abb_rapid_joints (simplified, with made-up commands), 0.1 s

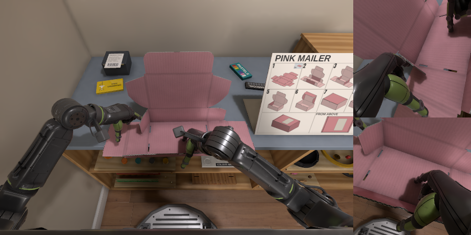R joints 19 26 -48 129 20 -92 72, 340 -26 27, -19 37 -91, 97 -5 -22, 68, tips 16 -8 123, 15 106 123, 6 43 74, -10 40 66, -21 39 60. L joints 13 38 -17 120 53 -74 -8, 420 169 53, 3 -9 -100, -72 68 -9, 72, tips 15 12 123, 15 -105 124, 6 -44 74, -10 -40 66, -21 -39 60. Torso joints 351. Base. Head 0 54. Camera 91 1 571, 59 0 -81, 0 -100 0
T_ROB_R: MoveAbsJ [19.2,25.5,-48.3,129.3,19.6,-91.8,72.3], v10, fine, tool0;
T_ROB_R: g_MoveTo 67.5;
T_ROB_R: Set_thumb [15.5,-7.9,123.4];
T_ROB_R: Set_index [15.4,105.9,123.2];
T_ROB_R: Set_middle [6.1,43.2,74.4];
T_ROB_R: Set_ring [-9.9,39.9,66.1];
T_ROB_R: Set_little [-21.0,38.7,59.8];
T_ROB_L: MoveAbsJ [13.4,37.5,-17.0,119.9,53.1,-74.2,-8.0], v10, fine, tool0;
T_ROB_L: g_MoveTo 71.7;
T_ROB_L: Set_thumb [15.1,12.3,122.6];
T_ROB_L: Set_index [15.2,-105.0,123.9];
T_ROB_L: Set_middle [6.1,-43.7,74.4];
T_ROB_L: Set_ring [-9.8,-40.0,65.8];
T_ROB_L: Set_little [-21.2,-39.2,59.5];
Set_torso [351.2];
Set_base [0.0,0.0,0.0];
Set_head [-0.1,53.9];

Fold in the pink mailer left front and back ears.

T_ROB_R: MoveAbsJ [19.3,25.3,-48.0,127.6,21.5,-92.0,72.0], v80, fine, tool0;
T_ROB_R: g_MoveTo 66.9;
T_ROB_R: Set_thumb [15.3,-7.1,124.0];
T_ROB_R: Set_index [13.4,104.4,123.2];
T_ROB_R: Set_middle [6.1,43.9,74.9];
T_ROB_R: Set_ring [-9.8,39.5,66.8];
T_ROB_R: Set_little [-21.0,38.7,60.2];
T_ROB_L: MoveAbsJ [13.5,34.9,-20.3,122.7,46.7,-74.2,-5.0], v200, fine, tool0;
T_ROB_L: g_MoveTo 71.6;
T_ROB_L: Set_thumb [14.6,13.2,122.6];
T_ROB_L: Set_index [16.6,-107.6,123.0];
T_ROB_L: Set_middle [6.1,-43.7,73.9];
T_ROB_L: Set_ring [-9.9,-40.0,66.2];
T_ROB_L: Set_little [-20.5,-39.3,59.1];
Set_head [-0.3,53.8];
